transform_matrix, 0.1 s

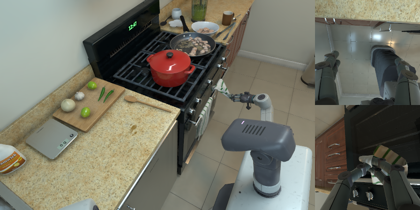R 347 -838 669, 79 -37 -49, 45 89 7, 0, tips 0 -1 145, 12 12 145, -12 7 149. L 429 331 1095, 0 0 -100, 0 -100 0, 126, tips 0 75 145, 12 -74 147, -12 -74 147. Camera 240 319 1732, 39 -56 -73, -86 -51 -6
right matrix: -0.409 0.453 0.792 0.347 0.278 0.888 -0.365 -0.838 -0.869 0.071 -0.489 0.669; gripper: 0.000; thumb: 0.000 -0.001 0.145; index: 0.012 0.012 0.145; middle: -0.012 0.007 0.149
left matrix: 1.000 0.000 -0.002 0.429 0.000 -1.000 0.001 0.331 -0.002 -0.001 -1.000 1.095; gripper: 0.126; thumb: 0.000 0.075 0.145; index: 0.012 -0.074 0.147; middle: -0.012 -0.074 0.147

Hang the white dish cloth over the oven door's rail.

right matrix: -0.415 0.462 0.784 0.369 0.283 0.884 -0.371 -0.838 -0.865 0.068 -0.498 0.638; thumb: 0.000 0.010 0.139; index: 0.012 0.009 0.144; middle: -0.012 -0.009 0.142
left matrix: 1.000 0.000 -0.001 0.429 0.000 -1.000 0.001 0.331 -0.001 -0.001 -1.000 1.095
